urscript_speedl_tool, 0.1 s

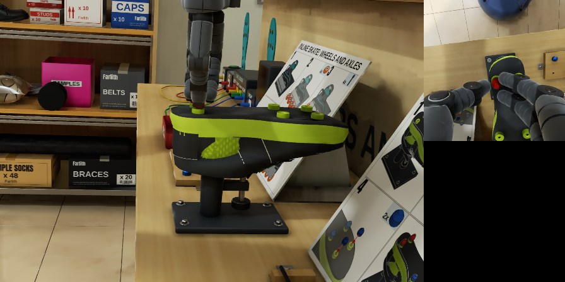R -9 137 808, 0 100 0, 6 0 100, 10, tips 0 -17 177, 15 16 178, -15 16 178. Base. Camera 359, 2 26 97, 100 -7 0

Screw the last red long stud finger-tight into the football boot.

speedl(in_tool([-0.007, 0.004, 0.001, -0.01, 0.03, -1.75]), a=5)
rq_move(238)
set_thumb([0.000, 0.000, 0.000])
set_index([0.000, 0.000, 0.000])
set_middle([0.000, 0.000, 0.000])
set_base([0.000, 0.000, 0.00])
